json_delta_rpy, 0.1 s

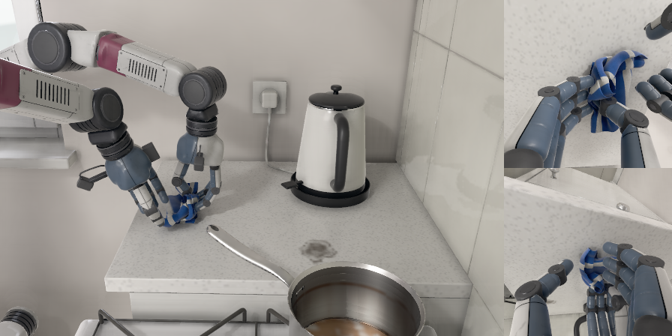R 637 3 955, 32 21 -92, -36 93 8, 41, tips 0 -30 145, 23 29 146, 0 29 146, -23 28 146. L 714 64 949, -8 0 -100, -100 0 8, 2, tips 0 14 144, 23 -2 145, 0 -6 148, -23 2 145. Camera 843 -807 1416, -2 91 -41, 100 2 0

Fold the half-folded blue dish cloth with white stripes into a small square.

{"right": {"position": {"x": 0.0, "y": 0.1, "z": 0.0}}, "left": {"position": {"x": 0.0, "y": 0.1, "z": 0.0}, "grip": 0.00}}
